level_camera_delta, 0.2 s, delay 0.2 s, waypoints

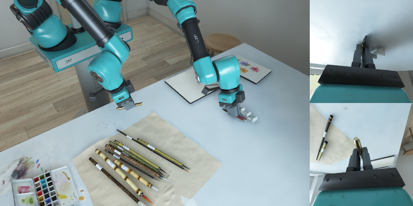R -102 618 631, 33 94 10, -29 0 96, 10. L 304 677 644, 28 93 -24, 65 0 76, 7. Camera 1445, -1 70 72, 100 1 0

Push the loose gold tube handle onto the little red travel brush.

R500500500500500500490 L492502490500499500515
